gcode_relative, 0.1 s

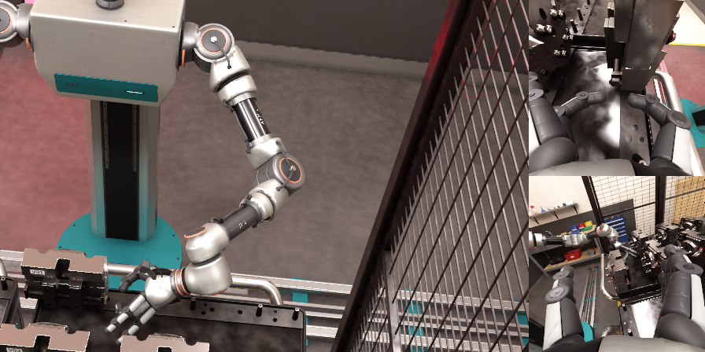R 643 -248 284, 13 99 -7, 98 -14 -15, 126, tips 0 -75 145, 23 74 147, 0 74 147, -23 74 147. L 667 114 68, 1 -86 -50, -100 1 -3, 28, tips 0 24 129, 23 -103 129, 0 -22 131, -23 -103 129. Camera 1670 299 1549, -69 6 -72, -3 99 12

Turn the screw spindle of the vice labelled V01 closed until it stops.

T2 G91 G1 X0.6 Y-4.6 Z-1.5 A-0.5 B1.7 C-0.2 S27.7
